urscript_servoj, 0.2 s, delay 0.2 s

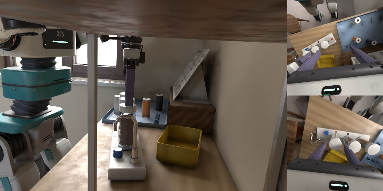R joints 97 31 -88 88 96 -95 38, 499 -142 212, 0 0 -100, -34 94 0, 76. L joints 115 28 -83 91 -66 107 -111, 426 110 367, 0 0 -100, 0 100 0, 128. Torso joints 382. Base. Camera 707 -806 381, -23 95 -21, 97 24 5
servoj([1.6951, 0.5425, -1.5437, 1.5421, 1.6774, -1.6660, 0.6623]) # right
rq_move(104) # right
servoj([2.0102, 0.4860, -1.4509, 1.5958, -1.1585, 1.8706, -1.9446]) # left
rq_move(0) # left
set_torso([0.382])
set_base([0.000, 0.000, 0.0000])

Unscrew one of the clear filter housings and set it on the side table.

servoj([1.6674, 0.5499, -1.5529, 1.5587, 1.6549, -1.6409, 0.6686]) # right
rq_move(116) # right
set_base([0.000, 0.000, 0.0003])
